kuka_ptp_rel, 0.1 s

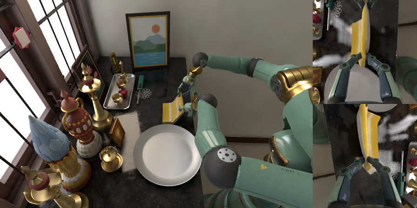R joints -15 64 23 111 83 -76 6, 337 -345 80, 39 33 -86, 91 0 41, 1, tips 0 -4 98, 0 7 99. L joints 86 -13 -102 85 -126 54 -74, 336 -252 79, 35 -50 -79, -91 0 -41, 0, tips 0 4 98, 0 -7 99. Torso joints 521. Camera 421 257 644, 4 -69 -72, -100 -4 -1

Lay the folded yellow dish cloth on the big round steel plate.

R: PTP_REL {A1 -0.03, A2 -0.10, A3 -0.09, A4 0.05, A5 -0.12, A6 -0.01, A7 0.04}
R: GRIP(0.0)
L: PTP_REL {A1 0.03, A2 0.02, A3 -0.23, A4 -0.03, A5 0.08, A6 -0.24, A7 0.10}
L: GRIP(0.0)
SET_torso({t1 7.9})
